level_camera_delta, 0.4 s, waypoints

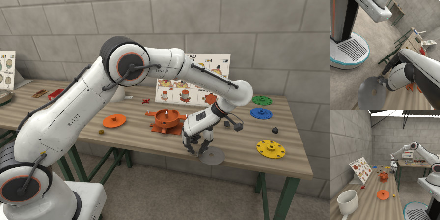R 88 597 652, 0 99 10, -100 0 3, 4, tips 21 48 176, 22 84 178, 9 62 106, -14 57 94, -30 55 85. Base. Camera 627, -4 52 86, 100 7 0

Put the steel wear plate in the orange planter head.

R500507499500500500501t500500500i500501500m500500500r500500500l501500500
